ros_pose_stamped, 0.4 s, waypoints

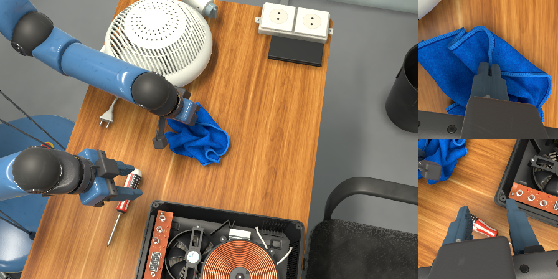R 570 -133 172, 48 31 -82, 53 -85 0, 44. L 636 99 36, 26 26 -93, 94 -27 19, 2. Camera 809 -438 1108, -10 41 -90, 98 20 -1
right_pose: {position: {x: 0.5698, y: -0.1330, z: 0.1717}, orientation: {x: -0.917, y: -0.263, z: -0.288, w: 0.084}}
right_gripper: {position: 0.0443}
left_pose: {position: {x: 0.6362, y: 0.0988, z: 0.0359}, orientation: {x: -0.774, y: -0.604, z: -0.188, w: 0.023}}
left_gripper: {position: 0.0018}

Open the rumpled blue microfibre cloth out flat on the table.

right_pose: {position: {x: 0.5695, y: -0.1246, z: 0.1668}, orientation: {x: -0.916, y: -0.257, z: -0.296, w: 0.082}}
left_pose: {position: {x: 0.6355, y: 0.0988, z: 0.0665}, orientation: {x: -0.774, y: -0.604, z: -0.188, w: 0.022}}
left_gripper: {position: 0.0001}
